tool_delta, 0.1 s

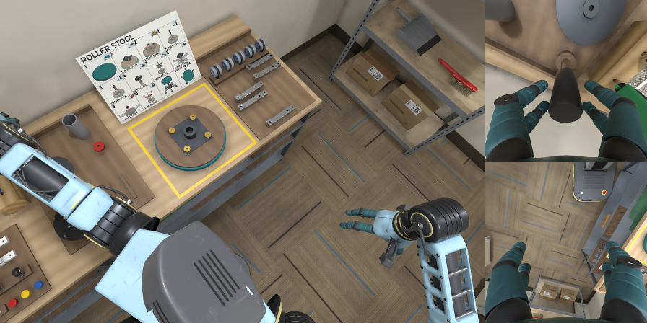R 384 673 72, 0 100 0, -86 0 51, 112, tips 19 -66 131, 19 66 131, -19 66 131, -19 -66 131. L -734 906 411, -20 98 8, -36 0 -93, 52, tips 19 34 131, 19 -34 131, -19 -34 131, -19 34 131. Base. Camera 1861, 8 93 35, 100 -9 0

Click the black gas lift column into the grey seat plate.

R500500500500500500500 L500500501500500500498t500497500i500503500m500503500r500497500 B500500500
